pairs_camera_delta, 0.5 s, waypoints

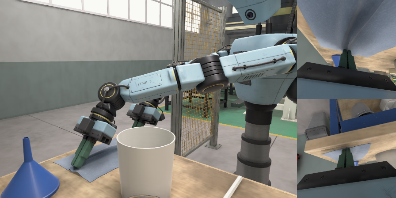R -57 138 725, -40 84 -36, 79 12 -60, 2. L -190 170 562, -39 85 -35, 81 13 -57, 2. Camera 1194, 0 -98 -19

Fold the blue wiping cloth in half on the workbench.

R: position x=-19 y=-62 z=+1 rotation rx=+0.6 ry=+0.3 rz=-0.4 grip=+1 | L: position x=-14 y=-63 z=+1 rotation rx=+7.9 ry=-1.6 rz=+9.4 grip=+1
